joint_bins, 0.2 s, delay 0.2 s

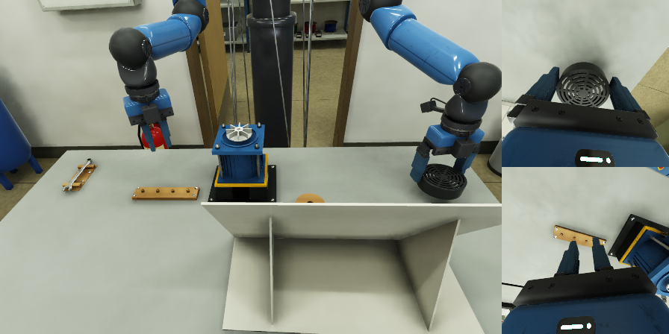R joints 9 4 95 0 -99 -36, 459 -278 135, 0 0 -100, -45 89 0, 28. L joints 22 16 63 0 -80 -15, 488 384 49, 0 0 -100, -13 99 0, 93. Torso joints 840. Camera 1042 -4 525, -78 -7 -63, -5 100 -6

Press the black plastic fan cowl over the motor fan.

128 128 128 128 128 128 75 128 128 130 128 126 128 244 128
